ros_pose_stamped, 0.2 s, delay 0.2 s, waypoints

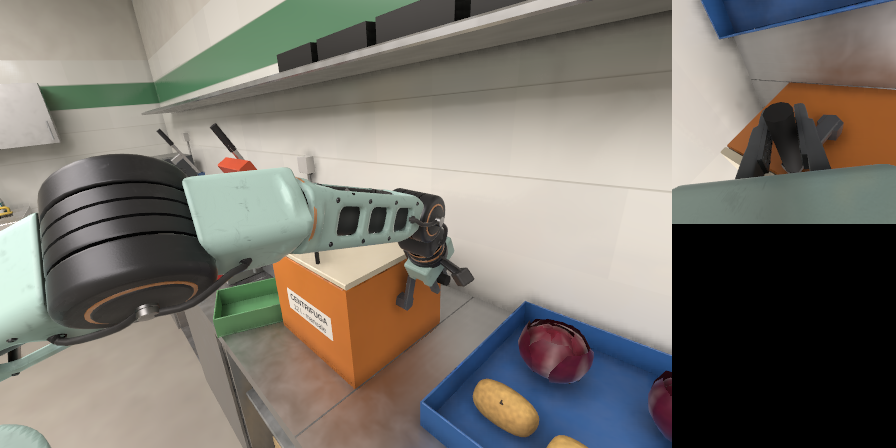R 821 -172 195, 52 12 -85, -85 0 -52, 22. Camera 324 -502 562, 56 75 -35, 78 -62 -10
pose: {position: {x: 0.8213, y: -0.1722, z: 0.1953}, orientation: {x: -0.691, y: 0.668, z: -0.150, w: 0.231}}
gripper: {position: 0.0218}

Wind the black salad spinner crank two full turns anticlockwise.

pose: {position: {x: 0.7983, y: -0.1719, z: 0.2010}, orientation: {x: -0.692, y: 0.669, z: -0.147, w: 0.229}}
gripper: {position: 0.0000}
